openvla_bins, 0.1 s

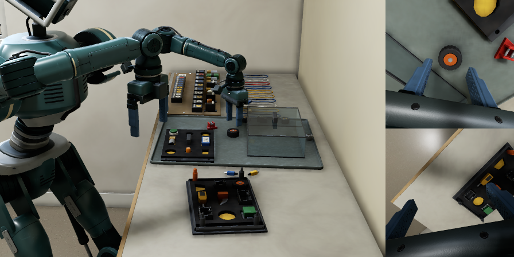R -109 -11 1391, 0 93 37, 53 -31 79, 110. L 149 -31 1995, 0 93 37, -46 -33 82, 55. Base. Camera 772, 0 -93 -37

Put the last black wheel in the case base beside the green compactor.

128 128 128 128 128 128 255 128 135 131 128 128 128 127 128 128 128
